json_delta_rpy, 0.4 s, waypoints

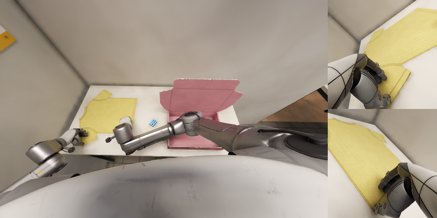R 415 199 22, 0 0 -100, 98 20 0, 34, tips 14 26 134, 25 76 135, 6 76 135, -11 76 131. L 378 478 22, 0 0 -100, -100 0 0, 34, tips 14 -26 134, 25 -75 136, 7 -76 135, -11 -77 131. Base. Camera 120 -5 723, 51 -7 -86, -13 -99 0

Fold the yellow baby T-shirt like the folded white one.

{"right": {"position": {"x": -0.7, "y": 0.2, "z": -6.1}, "thumb": {"thumb_x": 0.1, "thumb_y": -0.1, "thumb_z": -0.3}, "index": {"index_x": 0.1, "index_y": 0.2, "index_z": 0.0}, "middle": {"middle_x": 0.0, "middle_y": -0.3, "middle_z": -0.5}, "ring": {"ring_x": 0.0, "ring_y": -0.1, "ring_z": 0.0}}, "left": {"position": {"x": -0.6, "y": 0.2, "z": -5.0}, "thumb": {"thumb_x": 0.1, "thumb_y": -0.3, "thumb_z": 0.4}, "index": {"index_x": -0.5, "index_y": -0.4, "index_z": 0.3}, "middle": {"middle_x": 0.0, "middle_y": -0.2, "middle_z": 0.1}, "ring": {"ring_x": 0.0, "ring_y": -0.3, "ring_z": 0.1}}}
